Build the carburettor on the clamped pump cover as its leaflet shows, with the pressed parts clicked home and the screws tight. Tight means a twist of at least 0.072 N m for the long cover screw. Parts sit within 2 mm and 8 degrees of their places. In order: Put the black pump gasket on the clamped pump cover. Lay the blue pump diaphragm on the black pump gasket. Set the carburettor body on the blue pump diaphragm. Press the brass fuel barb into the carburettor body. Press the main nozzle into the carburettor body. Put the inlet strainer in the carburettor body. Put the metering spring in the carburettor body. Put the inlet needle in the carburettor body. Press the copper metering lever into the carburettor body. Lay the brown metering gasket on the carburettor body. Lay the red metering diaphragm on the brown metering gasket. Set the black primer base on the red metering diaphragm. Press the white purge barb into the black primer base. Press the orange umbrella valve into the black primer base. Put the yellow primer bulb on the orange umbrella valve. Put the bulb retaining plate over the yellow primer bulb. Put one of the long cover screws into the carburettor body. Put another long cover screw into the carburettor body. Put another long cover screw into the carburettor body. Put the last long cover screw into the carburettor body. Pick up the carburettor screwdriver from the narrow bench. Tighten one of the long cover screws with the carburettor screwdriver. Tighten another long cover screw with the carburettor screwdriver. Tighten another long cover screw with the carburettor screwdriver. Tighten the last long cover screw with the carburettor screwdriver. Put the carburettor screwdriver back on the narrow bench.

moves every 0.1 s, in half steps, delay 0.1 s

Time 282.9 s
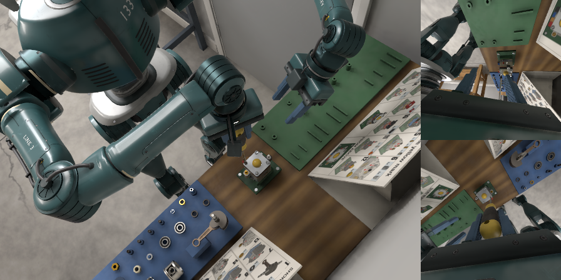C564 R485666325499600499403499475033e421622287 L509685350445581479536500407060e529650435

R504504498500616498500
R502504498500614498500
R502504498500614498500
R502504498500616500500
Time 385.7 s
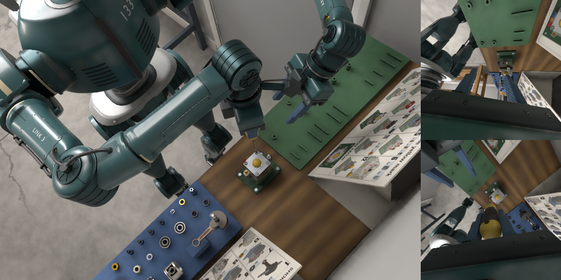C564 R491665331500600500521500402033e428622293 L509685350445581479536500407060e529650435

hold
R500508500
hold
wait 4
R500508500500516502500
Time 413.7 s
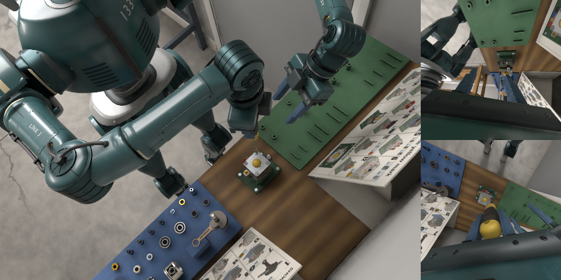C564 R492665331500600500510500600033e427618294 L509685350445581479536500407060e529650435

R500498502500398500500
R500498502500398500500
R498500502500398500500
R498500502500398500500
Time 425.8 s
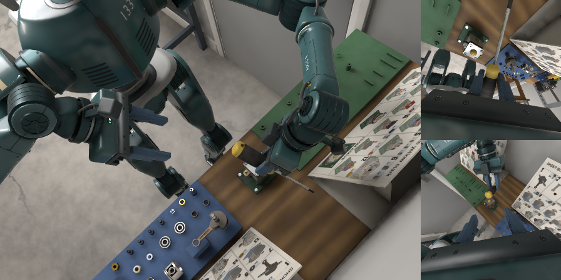C564 R456634313563577509514500401060e364617269 L497677313451587493467474409029e523646390

L529530472487530479500
L527530473487532479500
L525534473487532479500
L525538475489532479500
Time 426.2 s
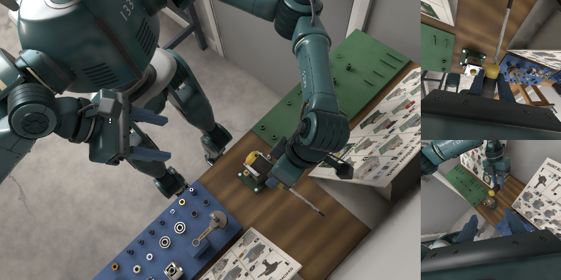C564 R456634313563577509514500401060e364617269 L503685306464593496441473424029e519645383

L524540479491532479500
L522540481491532479500
L520542481493532479500
L518544482494532481500
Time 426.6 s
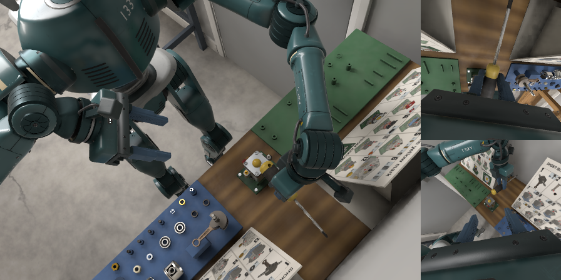C564 R456634313563577509514500401060e364617269 L507692303476597497424479439029e517645379

L518544484496534480500
L516546486496534480500
L515546490498534480500
L513548492500532482500
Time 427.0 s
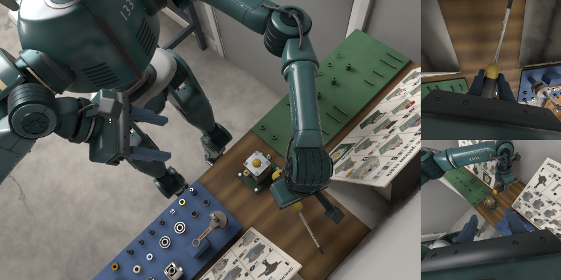C564 R456634313563577509514500401060e364617269 L511702299489599498409489460029e514647375

L511548495500530484500
L508550497501522488500
L506554499499512492500
L502552502
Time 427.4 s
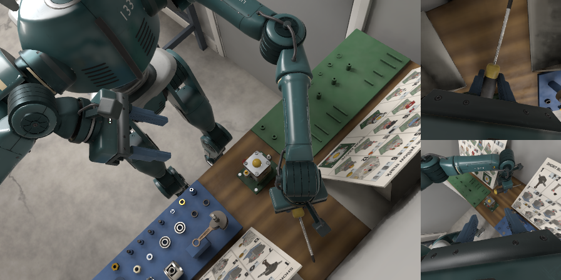C564 R456634313563577509514500401060e364617269 L513714298500600500402500479029e511651373

L498542502
L498530502
L498518500
L498508500
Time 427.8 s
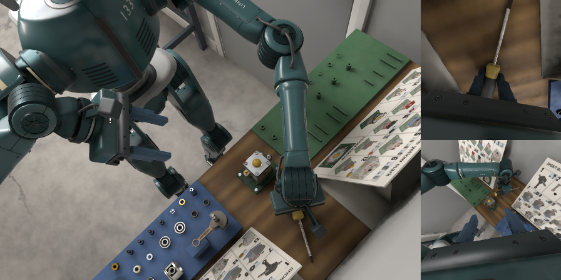C564 R456634313563577509514500401060e364617269 L513721299500600500402500479029e510654373

hold
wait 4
L500504500500500500521
hold
hold
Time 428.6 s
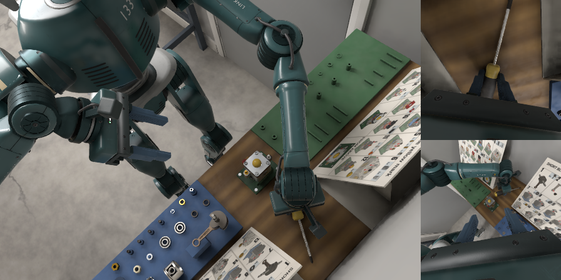C564 R456634313563577509514500401060e364617269 L513721299500600500402500479031e510654373

hold
L500498500
hold
L500496498
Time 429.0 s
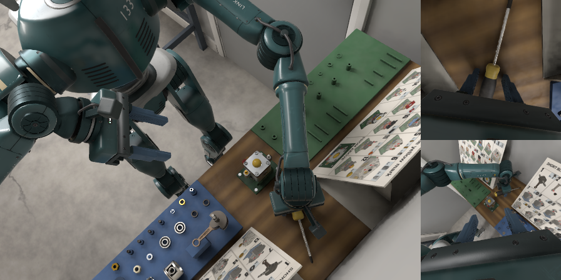C564 R456634313563577509514500401060e364617269 L513721299500600500402500479050e510654373

L500492498
L500480500
L500462502
L500440502
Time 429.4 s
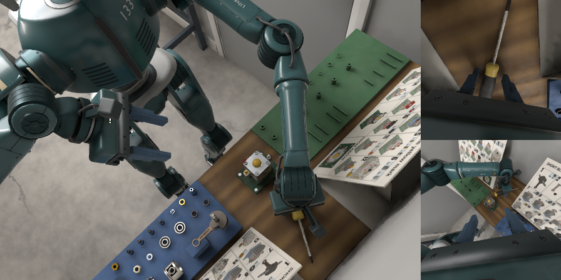C564 R456634313563577509514500401060e364617269 L513717299500600500402500479050e511652373

L499418504
L490410513
L477410527
L468422536
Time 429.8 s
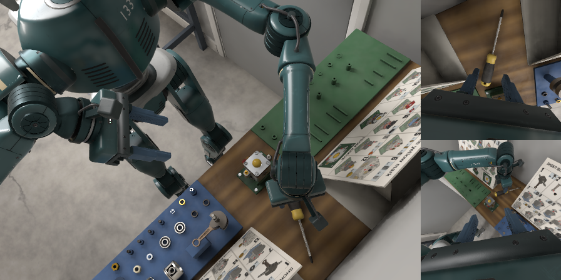C564 R456634313563577509514500401060e364617269 L511701300501600499402500479050e514646375

L467438540
L474458531
L482476520
L491490509
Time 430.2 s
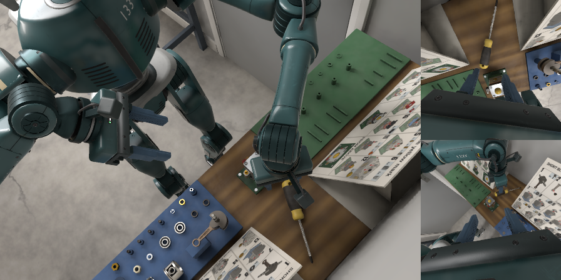C564 R456634313563577509514500401060e364617269 L505689308501600499402500479050e519641382

hold
hold
hold
hold
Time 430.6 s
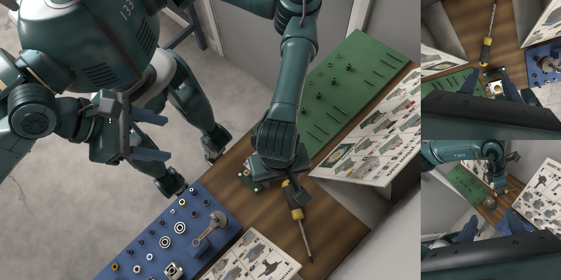C564 R456634313563577509514500401060e364617269 L505689308500600500402500479050e519640382

hold
hold
hold
hold
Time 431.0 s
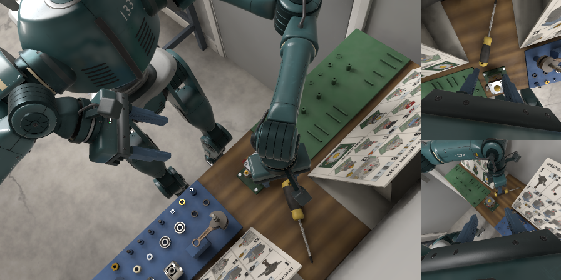C564 R456634313563577509514500401060e364617269 L505689308500600500402500479050e519641382

done
